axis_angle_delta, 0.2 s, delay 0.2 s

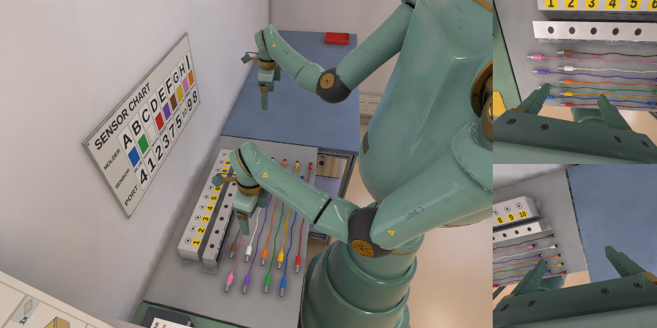R 441 -361 232, 0 0 -100, 0 -100 0, 110. L 390 112 158, -4 5 -100, -20 -98 -4, 90. Base. Camera 269 549 836, 20 -67 -72, -97 -24 -5

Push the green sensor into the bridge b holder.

right position: 0.0 0.0 0.0
left position: -1.1 1.7 0.3; rotation: 0.22 0.24 -0.95 13.7; gripper: 8.0
